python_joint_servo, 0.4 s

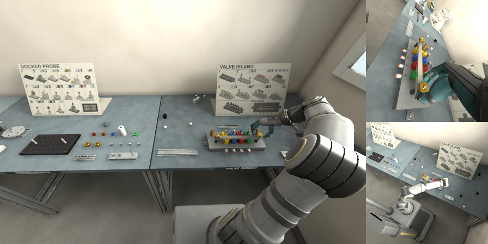R joints 57 21 15 86 32 81 -107, 413 -210 84, 1 -1 -100, 55 84 0, 34, tips 13 16 105, 18 62 105, 3 62 105. Torso joints 425. Base. Camera 21 155 551, 72 -2 -69, -3 -100 0
arm.servo_j([0.987, 0.369, 0.257, 1.502, 0.551, 1.418, -1.862])
arm.gripper.move(0.034)
arm.move_thumb(0.013, 0.016, 0.105)
arm.move_index(0.018, 0.062, 0.105)
arm.move_middle(0.003, 0.062, 0.105)
torso.move(0.425)
base.move(0.000, 0.000, 0.000)

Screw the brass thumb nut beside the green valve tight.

arm.servo_j([0.949, 0.605, 0.362, 1.180, 0.335, 1.765, -2.159])
arm.move_thumb(0.013, 0.015, 0.105)
